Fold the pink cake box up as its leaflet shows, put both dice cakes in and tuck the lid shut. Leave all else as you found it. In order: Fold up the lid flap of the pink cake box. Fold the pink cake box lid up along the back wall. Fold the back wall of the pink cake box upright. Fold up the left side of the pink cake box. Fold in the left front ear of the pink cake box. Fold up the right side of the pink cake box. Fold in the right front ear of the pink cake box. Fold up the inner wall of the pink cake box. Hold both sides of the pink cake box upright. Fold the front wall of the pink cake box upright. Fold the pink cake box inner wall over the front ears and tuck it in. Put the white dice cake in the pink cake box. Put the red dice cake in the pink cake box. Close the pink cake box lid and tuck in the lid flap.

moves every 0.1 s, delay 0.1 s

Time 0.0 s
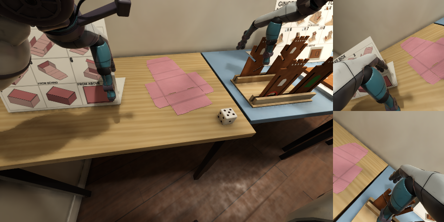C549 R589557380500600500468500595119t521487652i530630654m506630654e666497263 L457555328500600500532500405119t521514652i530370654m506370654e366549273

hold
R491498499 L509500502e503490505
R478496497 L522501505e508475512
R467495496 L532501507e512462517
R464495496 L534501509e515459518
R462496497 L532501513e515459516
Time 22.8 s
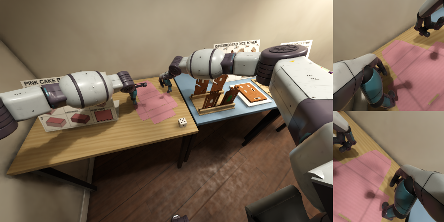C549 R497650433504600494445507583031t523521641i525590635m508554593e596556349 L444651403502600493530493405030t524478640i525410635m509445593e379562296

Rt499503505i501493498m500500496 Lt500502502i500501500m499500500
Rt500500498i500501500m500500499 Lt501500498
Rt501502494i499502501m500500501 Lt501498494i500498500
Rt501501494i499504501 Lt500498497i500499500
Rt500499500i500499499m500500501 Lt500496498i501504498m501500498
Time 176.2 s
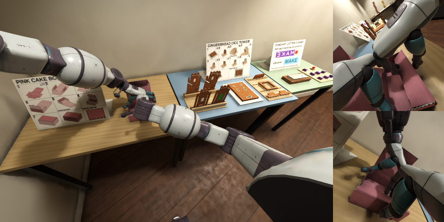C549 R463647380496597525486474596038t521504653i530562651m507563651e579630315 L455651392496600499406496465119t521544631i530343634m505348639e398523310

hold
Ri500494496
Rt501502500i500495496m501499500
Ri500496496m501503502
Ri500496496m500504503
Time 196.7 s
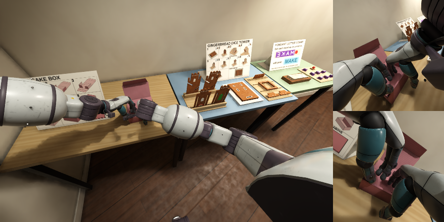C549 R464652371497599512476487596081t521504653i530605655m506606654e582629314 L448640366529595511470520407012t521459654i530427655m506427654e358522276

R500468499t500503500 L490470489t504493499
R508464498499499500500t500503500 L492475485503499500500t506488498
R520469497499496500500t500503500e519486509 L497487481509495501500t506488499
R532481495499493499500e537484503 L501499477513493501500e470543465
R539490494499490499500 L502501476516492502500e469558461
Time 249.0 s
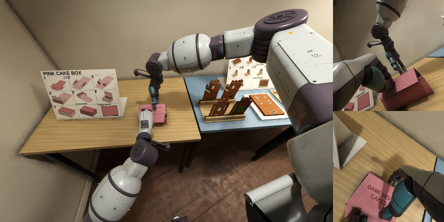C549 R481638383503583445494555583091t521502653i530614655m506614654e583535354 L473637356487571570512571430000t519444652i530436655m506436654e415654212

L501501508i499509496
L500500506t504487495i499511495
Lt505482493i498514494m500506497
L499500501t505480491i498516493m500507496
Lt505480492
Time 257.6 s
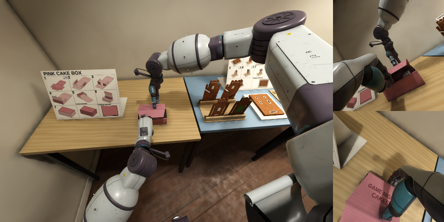C549 R481638383503582442494558581092t521502653i530614655m506614654e582536355 L474638347490574567510567427000t519444652i530436655m505435654e413653205

R500501501 L499503510e500499512
R501500500498500500500 L500508507499500500500e501500505
R500499501497500500500 L500510507
R500499502496500500500 L500508508
R499500502496500500500 L499507510502500500500
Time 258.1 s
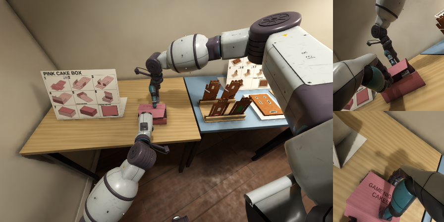C549 R481639384504578438495562578092t521502653i530614655m506614654e580537355 L474640351491577564510564424000t519444652i530436655m505436654e412653211

R500499502496500500500 L500503511504500500500
R500499501497500500500 L500501510505500501500
R500499500497500500500 L500499509505500501500
Ri499499500 L499498509504500501500
L498498510503500500500
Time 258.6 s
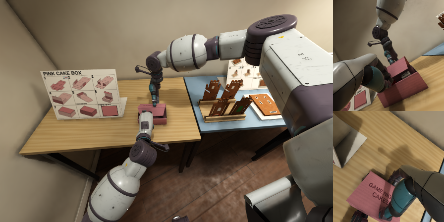C549 R481638385504574433495567574092t521502653i530615655m505614654e579538355 L474641356490572568510569428000t519444652i530436655m505436654e414654212

Ri499499499 L499498509
L500498507
Rt501502500
Rt502503500i501500500
Ri501500501
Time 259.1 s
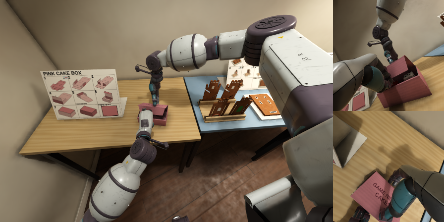C549 R481638385504574432495568574094t520499653i529614654m505614654e579538355 L473641359490571570510570430000t518445652i530437654m505436654e415654213

Rt503504501
hold
Rt503505501
hold
Rt504506501
hold
Rt504506501
Rt504506501
Rt504506501
Rt504506501
Rt504506501
hold
Rt503506501
hold
Rt503507500
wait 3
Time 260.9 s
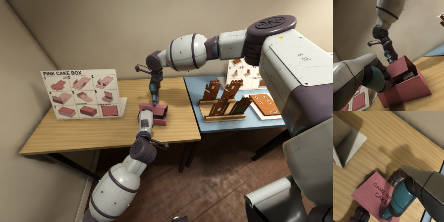C549 R481637385504574432495568573091t522502653i530615655m505614654e579538355 L473641359490571570510570429000t518445652i530437654m505436654e415654213

hold
Rt503505501
hold
hold
Ri500499499
hold
Rt502504500
Ri500499500
hold
Ri500499501
Rt502503501
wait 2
Rt501504501
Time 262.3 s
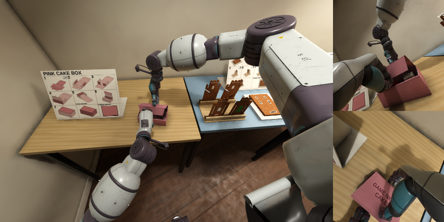C549 R481638385504574432495568573091t522502653i530614655m505614654e579538355 L473641359490571570510570429000t518445652i530437654m505436654e415654213

hold
Ri500501500
hold
Rt501504500
Rt500501500i500499500
Rt500504500i500497500m500498500
Rt500501500i500501500m501500500
Rt500501500i500501500
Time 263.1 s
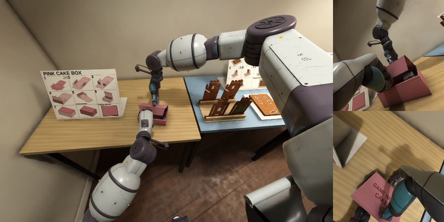C549 R481638385504574432495568573091t521501653i530613655m505614654e579538355 L474641359490571570510570429000t518445652i530437654m505436654e415654213

R500502499m500501500
hold
R500502499
hold
Rt501503500
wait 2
Rt502504500
hold
Rt502504501
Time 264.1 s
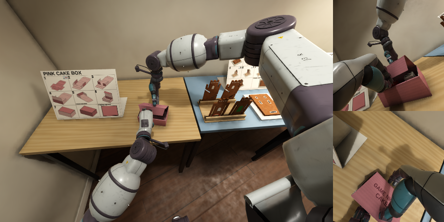C549 R481638385504574432495568573093t521500653i530614655m506614654e579538356 L474641359490571570510570430000t518445652i530437654m505436654e415654213

Rt502505501
hold
hold
Rt502505501
hold
hold
hold
Rt502505501
Rt503505501
hold
Rt503506500
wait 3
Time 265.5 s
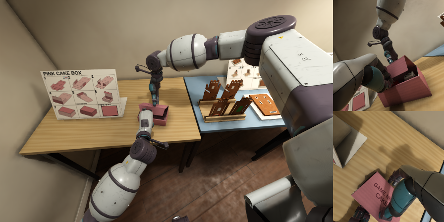C549 R481638385504574432495568573092t521502653i530614655m506614654e579538356 L473641359490571570510570430000t518445652i530437654m505436654e415654213

hold
Rt503505501
Ri500499500
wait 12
Ri500499500
hold
hold
hold
hold
R500503498503500499500 L500498501498500500500
R500503497505500500500 L500499502495500499500e495497513
R500503496506500500500 L500498504492500499500
R501504495508500500500 L500497504490500498500
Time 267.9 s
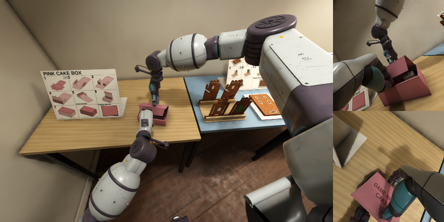C549 R481638385504575434495566575092t522502653i530614654m506614654e579538355 L473641359490573567510568427000t518445652i530437654m505436654e414653215

R501505495509500500500 L501497504492500499500
R501506494509500500500t502508501i500501500
R501507494510500500500t501510501e505492499 L501498501501500500500t505488496
R500501501498500500500t500512501e498501501 L500500500501500500500t505488496i499509496
Rt500514501e497505501 Lm501504498
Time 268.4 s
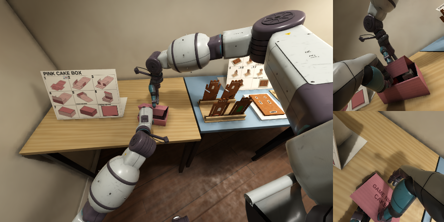C549 R481637384503581442494558581097t523496653i530614655m506614654e582535355 L473641360491580559511560421000t518444652i530437654m505436654e413652221

Rt500512501
R500501500t500507501 Lt505487495i499510496
Rt500506501 Lt505486495
Rt500504500
Rt500503500
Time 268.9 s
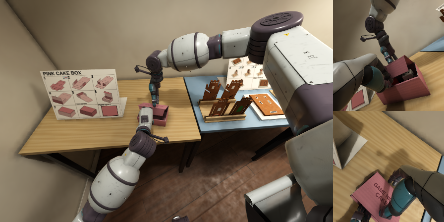C549 R481637384503578438494562578088t522506654i530614655m506614654e581536355 L473642360491580559511560421000t518444652i530437654m506435654e413652221

R500502500500500499500t500502500 L500498501499500499500
R500502501498500499500t500501500 L500496501497500499500
R500501501497499499500t499500500 L499495503495500499500
L500496505494500499500t505487495
Rt500499500 L500497506493500499500
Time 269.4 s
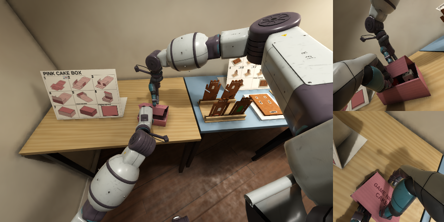C549 R481637384504576435495565576088t522505654i530614655m506614654e580537355 L474641360492582557511557419000t518444652i530437654m506435654e413652223

Rt500499500 L501497506493500499500
Rt500498500 L501497506493500499500
L501497506494500499500t505486495
Rt500499500 L500497504496500499500
R500501499502500500500 L499497502
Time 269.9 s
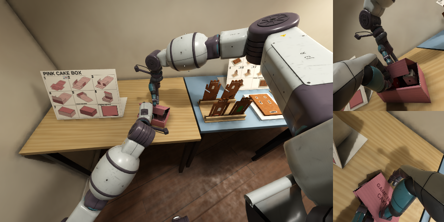C549 R481637384505576435494565576091t521503653i530614655m506614654e580537355 L474640363493588547512548413000t518444652i530437654m506435654e414651231

R500502498503500500500i500499500 L498496501499500500500t505487495
R500502497504500500500 L497494500
R500501498504500501500 L498496499502500500500
R500502498 L499498497506500501500t505486495
R501502497504500500500 L499500495510500501500i499511495m500505497e495502480
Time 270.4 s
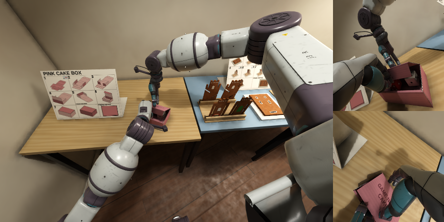C549 R481637384504578438494562578092t521502653i529615654m506614654e581536355 L473638363494589546512546412000t518444652i530437654m506435654e414650233

R500503496506500500500 L499502494514500502500e495504472
R500502496507500500500 L499504493516500502500e498505467
R500503496507500501500 L499506492516500502500t505485494i498512495m501506497e501506465
R500501497508500501500 L499505493514500502500t505484494e503505469
R500502497508500501500 L500505494511500502500e504504475
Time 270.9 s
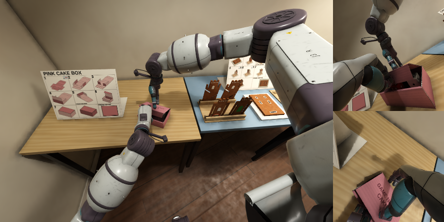C549 R481638383504584446494555584092t521502653i530614654m506614654e583535355 L472638361491576564510565425000t518444652i530437654m505435654e412652220

R500503497508500500500 L500505495507500501500e503503483
R500503497507500500500 L499504496t505485494
R500503497506500500500 L499502498
Rt500500499i501499500
hold
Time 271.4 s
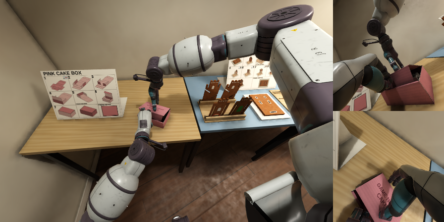C549 R481640382503590457494543590092t521502653i530614654m506614654e585533354 L472639359490569572509573432000t518444652i529436654m506435654e413653212

Ri501499501 L500501500t506484494
hold
Rt500500501
Ri500498500
hold
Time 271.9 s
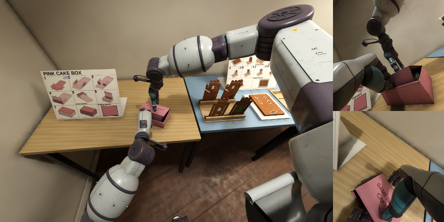C549 R481640382503591458494542590092t521502653i530615655m506614654e585533354 L472639359490569572509573432000t518444652i529436654m506435654e413653212

hold
hold
hold
hold
hold
Ri499498500
hold
hold
hold
Ri500499500
hold
hold
hold
hold
hold
Rt500500499i501498500
hold
hold
hold
hold
Rt500500501
hold
Ri500499500
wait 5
Ri499498501
hold
R500500499501500500500t500500499
R500501498503500501500 L499501500
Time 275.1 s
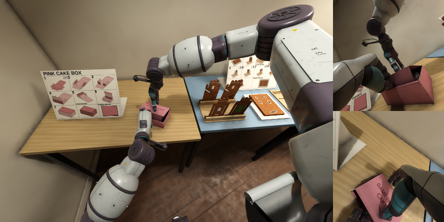C549 R481640382503590458494543590092t521502654i529614655m506614654e585533354 L472640359490569572509573432000t518444652i529436654m506435654e413653212

R500502497505500501500 L499501498
R500503496507501500500i501499500 L498502497
R500503496508501500500t500500501 L496502495500501500500
R500503496508501500500t500501501e500497500 L492502493499503500500
R500503497507501500500e500497500 L488502491498505500500
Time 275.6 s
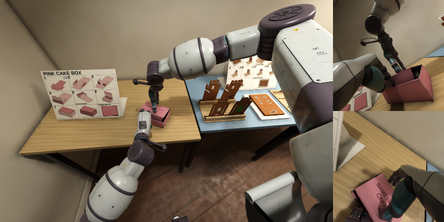C549 R481641381502594466495534594092t521501653i530614655m506614654e585533354 L471640358490569572509573432000t518444652i529436654m506435654e412653210

R499503497507501500500 L485505490498506499500t505485494
R499503498506501501500i500500499 L484512491498507499500
R499503498505500501500 L486520496499507500500
R500502499505500500500i500501500 L490520503500506500500t506484494
R500502498504501500500 L496515510500504500500i500513494e491495504
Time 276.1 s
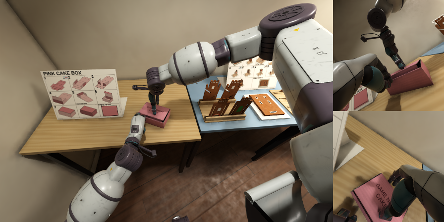C549 R481642381500597477496523597091t521502653i530613654m506614654e586532354 L465645354498571571502571429000t518444652i529436654m506435654e399647205

R500502498504501500500 L499507512e497498510
R499502497504500500500 L501503510e500500510
R499502496504500500500 L502502505t505482493i499514494m501507497
R499502495504500500500
R499502496505500500500 L501499501t505482493
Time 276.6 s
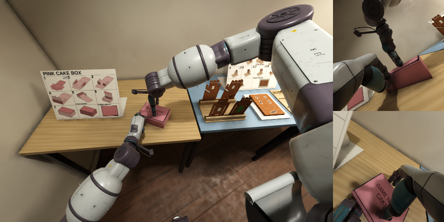C549 R481643379500599484496516599092t521502653i530614655m506614654e585533354 L464649357500571571499571429000t518444652i531437654m506435654e397646207

R499504496505500500500t500499500 Lt505484494i498512495m500506497
R499504497504500500500i500498500e497500501 Lt505485494
Lt505486494i498511495
Ri500497500 Lt505486495i498510496
Rt501499499i500496500
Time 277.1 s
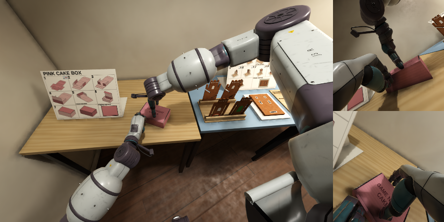C549 R480644379500600491497509599092t521502653i530616654m506614654e584534354 L464649358500571571499571429000t518444652i531437654m505435654e397646207

R500501499 Lt505483494i498512495m501506497
Lt505486495i499510496m501505498
Ri501495500 Lt505488495i499509496m501504498
Ri501495501 Lt505489496
Rt501500501i501495501 Lt505488495
Ri500495501 Lt506482493i499513495m500506497
Rt500500501i500494501 Lt506481493m500507497
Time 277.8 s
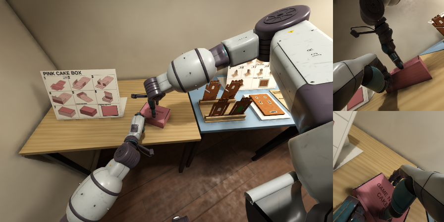C549 R480644379500600491497509600093t522501653i530616654m506614654e584534354 L464649358500571571499571429000t518445652i530437654m506435654e397646207

Lt506480492i499514494m501507496
Lt505486495i500510496m501505498
Ri500494501 Lt505491497i500507497m501503498
Lt505488496i500508497m500504498
Rt500501500i501493501 Lt505489496
Lt505487495i499509496
R500502499501499500500 Lt505488496i499508497
R500503499502499500500 Lt505487495i499508496
R500504498503500500500 Lt505486495i499509496m501505498
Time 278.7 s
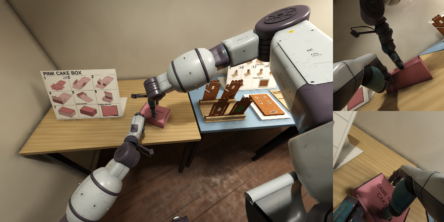C549 R480644379500600491497509600093t522501653i530614655m506614654e584534354 L464649358500571571499571429000t518445652i530438654m505435654e397646207

R500504498t499502499 L500500501
R500505498502499500500 Lt505484494i499511495m501506497
R500506498503499500500i500494500 Lt505485495i499510496m501505497
R500500500500500500500 L500500500
R500501499500500500500t500504501 Li498510496
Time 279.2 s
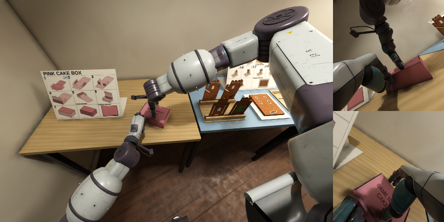C549 R480644379500600494497506600093t521500652i530614655m506614654e584534354 L464649358500571571499571429000t518444652i531438654m506435654e397646207

R500501500 Lt505488495i498509496
Rt500500501 Lt505489496i498508497m500505498
R500501499i501496500 Lt505488495i499509496
Lt505484494i499511495m500506497
Ri501497500 Lt505487495i500509496m501505497
